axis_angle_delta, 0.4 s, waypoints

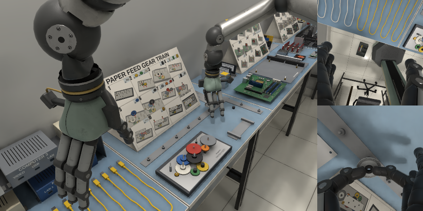R 490 -333 841, -2 3 -100, -66 75 3, 10, tips 0 -16 129, 23 82 143, 0 11 131, -23 82 143. L 474 340 1120, 0 0 -100, 0 -100 0, 126, tips 0 76 145, 23 -74 147, 0 -74 147, -23 -74 147. Base. Camera 233 533 1426, 44 -71 -55, -87 -49 -5

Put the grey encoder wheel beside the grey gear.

right position: -0.7 1.6 3.0; gripper: 0.0; thumb: 0.0 0.4 -0.2; index: 0.0 0.0 0.0; middle: 0.0 -0.6 -0.3; ring: 0.0 0.0 0.0
left position: 0.0 0.0 0.0
base: 0.0 0.0 0.0
